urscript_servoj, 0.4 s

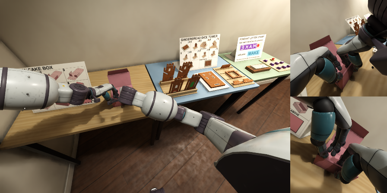R joints 48 29 -53 115 5 -88 61, 650 -42 37, 12 -1 -99, 99 -8 13, 3, tips 22 37 152, 30 60 154, 6 61 156. L joints 119 37 -138 111 -1 -15 118, 656 28 81, 2 -31 -95, -79 58 -20, 7, tips 22 -45 153, 30 -73 155, 6 -73 154. Torso joints 530. Base. Camera 147 -24 643, 62 -20 -76, -31 -95 0
servoj([0.8325, 0.5010, -0.9264, 2.0097, 0.0908, -1.5356, 1.0626]) # right
rq_move(249) # right
set_thumb([0.022, 0.037, 0.152]) # right
set_index([0.030, 0.060, 0.154]) # right
set_middle([0.006, 0.061, 0.156]) # right
servoj([2.0835, 0.6451, -2.4098, 1.9304, -0.0091, -0.2580, 2.0557]) # left
rq_move(239) # left
set_thumb([0.022, -0.045, 0.153]) # left
set_index([0.030, -0.073, 0.155]) # left
set_middle([0.006, -0.073, 0.154]) # left
set_torso([0.530])
set_base([0.000, 0.000, 0.0000])

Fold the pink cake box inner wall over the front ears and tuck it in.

servoj([0.8381, 0.4995, -0.9241, 2.0082, 0.0930, -1.5372, 1.0604]) # right
rq_move(243) # right
set_thumb([0.022, 0.036, 0.152]) # right
set_index([0.030, 0.061, 0.154]) # right
set_middle([0.006, 0.062, 0.156]) # right
servoj([2.0519, 0.6518, -2.3925, 1.9204, -0.0285, -0.2612, 2.0522]) # left
rq_move(199) # left
set_thumb([0.019, -0.026, 0.156]) # left
set_torso([0.529])
set_base([0.000, 0.000, 0.0003])
